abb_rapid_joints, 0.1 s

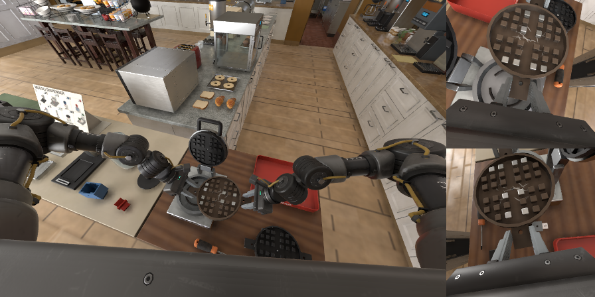R joints 71 37 -108 131 -37 -31 -101, 343 -76 1005, 8 55 -83, 99 -14 0, 36. L joints 83 44 -120 122 -31 -6 -122, 375 144 1003, -8 -55 -83, -99 14 0, 36. Torso joints 921. Base. Camera 128 3 1610, 62 4 -78, 6 -100 0
T_ROB_R: MoveAbsJ [70.5,37.1,-108.1,130.5,-37.0,-31.0,-100.8], vmax, fine, tool0;
T_ROB_R: g_MoveTo 36.0;
T_ROB_L: MoveAbsJ [82.5,43.9,-119.9,121.5,-31.2,-6.0,-122.2], vmax, fine, tool0;
T_ROB_L: g_MoveTo 36.0;
Set_torso [920.7];
Set_base [0.0,0.0,0.0];

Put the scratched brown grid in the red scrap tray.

T_ROB_R: MoveAbsJ [71.3,47.8,-109.5,131.5,-35.0,-22.9,-112.5], vmax, fine, tool0;
T_ROB_R: g_MoveTo 0.0;
T_ROB_L: MoveAbsJ [79.6,36.7,-118.0,125.8,-30.6,-17.0,-112.3], vmax, fine, tool0;
T_ROB_L: g_MoveTo 25.9;
